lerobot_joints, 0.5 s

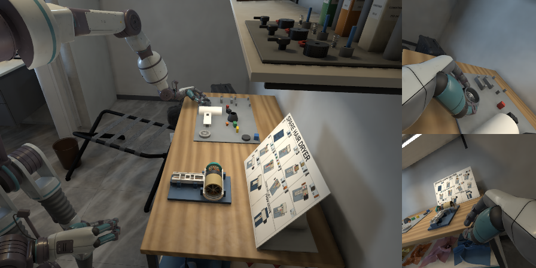R joints -4 43 -38 123 22 -9 60, 383 4 67, 8 86 -50, 97 5 25, 6, tips 22 45 153, 30 71 155, 6 71 154. L joints 0 87 -68 69 128 50 81, 302 992 38, 91 7 -41, 8 -100 0, 26, tips 21 -25 153, 22 -89 155, 9 -54 82. Torso joints 560. Base. Camera 817 -338 728, -31 77 -56, 92 38 2
{"right_j1.pos": -3.8, "right_j2.pos": 42.9, "right_j3.pos": -37.6, "right_j4.pos": 122.7, "right_j5.pos": 21.9, "right_j6.pos": -8.5, "right_j7.pos": 60.4, "right_grip.pos": 5, "right_thumb_x.pos": 21.6, "right_thumb_y.pos": 44.7, "right_thumb_z.pos": 153.2, "right_index_x.pos": 29.8, "right_index_y.pos": 71.2, "right_index_z.pos": 154.7, "right_middle_x.pos": 5.8, "right_middle_y.pos": 71.0, "right_middle_z.pos": 154.3, "left_j1.pos": -0.1, "left_j2.pos": 86.6, "left_j3.pos": -68.2, "left_j4.pos": 68.7, "left_j5.pos": 127.8, "left_j6.pos": 50.0, "left_j7.pos": 81.2, "left_grip.pos": 22, "left_thumb_x.pos": 21.1, "left_thumb_y.pos": -25.1, "left_thumb_z.pos": 153.0, "left_index_x.pos": 22.0, "left_index_y.pos": -88.8, "left_index_z.pos": 154.8, "left_middle_x.pos": 8.7, "left_middle_y.pos": -53.8, "left_middle_z.pos": 81.6, "t1.pos": 559.6, "forward.pos": 0.0, "left.pos": 0.0, "turn_left.pos": 0.0}

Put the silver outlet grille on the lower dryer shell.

{"right_j1.pos": -3.8, "right_j2.pos": 42.8, "right_j3.pos": -37.6, "right_j4.pos": 122.7, "right_j5.pos": 21.9, "right_j6.pos": -8.6, "right_j7.pos": 60.4, "right_grip.pos": 5, "right_thumb_x.pos": 21.7, "right_thumb_y.pos": 45.2, "right_thumb_z.pos": 152.6, "right_index_x.pos": 29.8, "right_index_y.pos": 71.5, "right_index_z.pos": 154.8, "right_middle_x.pos": 5.8, "right_middle_y.pos": 71.3, "right_middle_z.pos": 154.6, "left_j1.pos": -0.8, "left_j2.pos": 89.6, "left_j3.pos": -68.5, "left_j4.pos": 71.9, "left_j5.pos": 129.0, "left_j6.pos": 50.7, "left_j7.pos": 81.4, "left_grip.pos": 10, "left_thumb_x.pos": 21.5, "left_thumb_y.pos": -33.1, "left_thumb_z.pos": 152.0, "left_index_x.pos": 23.0, "left_index_y.pos": -80.9, "left_index_z.pos": 153.7, "left_middle_x.pos": 8.7, "left_middle_y.pos": -54.9, "left_middle_z.pos": 79.4, "t1.pos": 559.6, "forward.pos": 0.0, "left.pos": 0.0, "turn_left.pos": 0.0}
